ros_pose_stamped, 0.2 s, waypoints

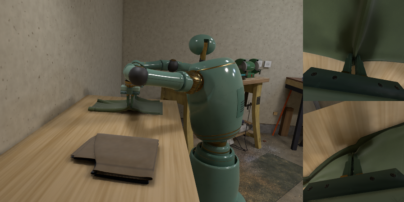R 577 119 849, 1 0 -100, -88 -48 0, 4. L 472 311 849, 0 0 -100, -88 -48 0, 10. Base. Camera -293 1326 1231, 50 -83 -27, -85 -53 6
right_pose: {position: {x: 0.5770, y: 0.1187, z: 0.8493}, orientation: {x: -0.860, y: 0.510, z: -0.002, w: 0.001}}
right_gripper: {position: 0.0039}
left_pose: {position: {x: 0.4723, y: 0.3110, z: 0.8490}, orientation: {x: 0.860, y: -0.510, z: 0.002, w: 0.000}}
left_gripper: {position: 0.0105}
base: {forward: 0.0000, left: 0.0000, turn_left: 0.000}

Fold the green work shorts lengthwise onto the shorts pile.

right_pose: {position: {x: 0.5772, y: 0.1190, z: 0.8532}, orientation: {x: -0.860, y: 0.511, z: -0.002, w: 0.001}}
right_gripper: {position: 0.0000}
left_pose: {position: {x: 0.4719, y: 0.3112, z: 0.8529}, orientation: {x: 0.860, y: -0.510, z: 0.002, w: 0.000}}
left_gripper: {position: 0.0065}
